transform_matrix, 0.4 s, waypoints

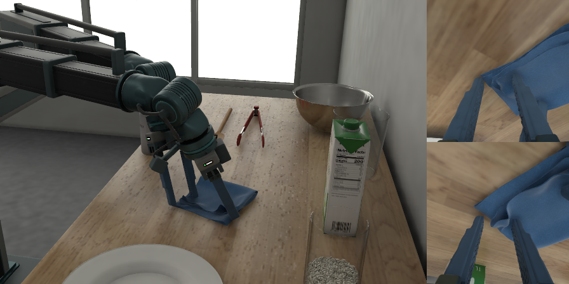R 800 -389 23, 37 18 -91, -40 92 2, 38. L 700 -362 19, 28 -24 -93, 74 67 5, 38. Camera 916 -1172 488, -17 91 -39, 98 19 1
right matrix: -0.837 -0.402 0.370 0.800 -0.359 0.915 0.182 -0.389 -0.412 0.020 -0.911 0.023; gripper: 0.038
left matrix: -0.615 0.737 0.282 0.700 0.698 0.675 -0.241 -0.362 -0.368 0.049 -0.928 0.019; gripper: 0.038

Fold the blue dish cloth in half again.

right matrix: -0.838 -0.402 0.369 0.800 -0.359 0.915 0.182 -0.389 -0.411 0.020 -0.911 0.023
left matrix: -0.615 0.737 0.281 0.700 0.698 0.675 -0.240 -0.362 -0.367 0.049 -0.929 0.019; gripper: 0.035
